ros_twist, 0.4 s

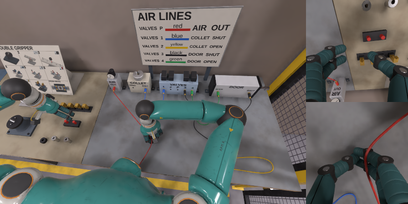R 318 -90 40, -14 -8 -99, -47 88 0, 0, tips 0 -4 144, 12 2 146, -12 2 146. L 348 321 164, 10 -1 -99, 16 99 1, 40, tips 0 29 145, 12 -28 147, -12 -28 146. Base. Camera 106 -171 732, 51 14 -85, 13 -99 -8

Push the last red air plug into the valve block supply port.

right_twist: {linear: {x: -0.008, y: -0.024, z: -0.001}, angular: {x: 0.00, y: 0.00, z: 0.00}}
right_gripper: {position: 0.000}
right_thumb: {thumb_x: 0.000, thumb_y: 0.000, thumb_z: 0.000}
right_index: {index_x: 0.000, index_y: 0.000, index_z: 0.000}
right_middle: {middle_x: 0.000, middle_y: 0.000, middle_z: 0.000}
left_twist: {linear: {x: 0.000, y: 0.000, z: 0.000}, angular: {x: 0.00, y: 0.00, z: 0.00}}
left_gripper: {position: 0.040}
left_thumb: {thumb_x: 0.000, thumb_y: 0.000, thumb_z: 0.000}
left_index: {index_x: 0.000, index_y: 0.000, index_z: 0.000}
left_middle: {middle_x: 0.000, middle_y: 0.000, middle_z: 0.000}
cmd_vel: {linear: {x: 0.000, y: 0.000}, angular: {z: 0.000}}
